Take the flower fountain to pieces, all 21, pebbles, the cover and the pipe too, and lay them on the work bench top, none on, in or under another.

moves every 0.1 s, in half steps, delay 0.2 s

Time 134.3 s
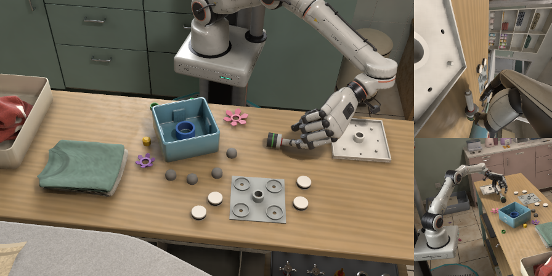C546 R565759504419556517480500402021t521537677i521597678m509561605r486557593l469555585e552696601

hold
Rt500495501i500507502m500500506
Rt500479503i501519503m499506529
Rt500464502i505535502m497535560
Rt501460499i508536499m496575563
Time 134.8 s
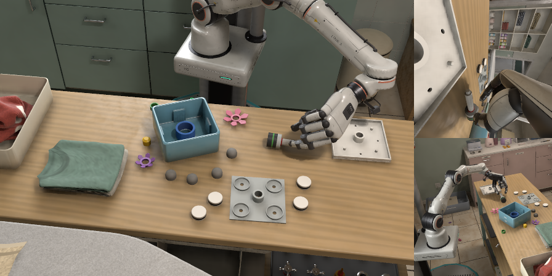C546 R565759504419556517479500402026t521534677i522602679m509561609r486557593l469555585e552697600

Rt501471497i509526498m500577539
Rt500482496i507515497m504551511
Ri504509498m504521500
Rt500496499
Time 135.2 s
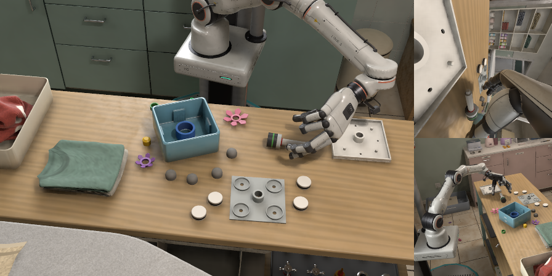C546 R565759504419556517479500402128t522490677i531642679m506637679r486557593l469555585e552697600

hold
R484494505500498494500t500510502i501493501m500494500
R457486509499494486500t500512501i501488500m500488499
R431476511500490478500t500511501m500489500
